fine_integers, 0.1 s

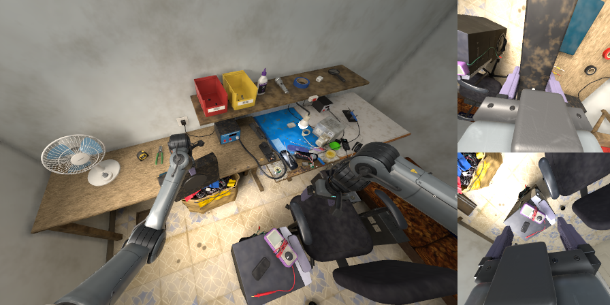R 488 -292 1210, 0 0 -100, 0 -100 0, 94. L 567 279 1126, 0 0 -100, 75 66 0, 54. Base. Camera 230 14 1813, 56 11 -82, 19 -98 0
48801,-29237,121035,31408,-14,-20,9400,56685,27884,112565,-12955,-28599,7,5385,0,0,0

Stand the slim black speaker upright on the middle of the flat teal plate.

48909,-29176,121076,31413,-13,-7,9400,57724,31879,113120,-13329,-28398,-47,4387,5,-12,-1
